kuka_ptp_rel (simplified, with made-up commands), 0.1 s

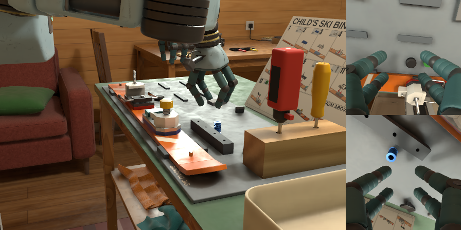R joints 80 47 -86 111 -106 83 121, 477 -167 906, 18 6 -98, -55 83 -5, 31, tips 19 -24 131, 19 24 131, -19 24 131, -19 -24 131. L joints 91 46 -90 98 -89 89 -33, 494 164 955, 0 0 -100, 8 -100 0, 45, tips 19 31 131, 19 -31 131, -19 -31 131, -19 31 131. Torso joints 679. Base. Camera 89 -955 1140, 32 90 -30, 94 -34 0

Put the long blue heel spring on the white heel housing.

R: PTP_REL {A1 -0.27, A2 0.43, A3 0.38, A4 -0.33, A5 0.01, A6 -0.15, A7 1.73}
R: GRIP(31.7)
L: GRIP(45.4)
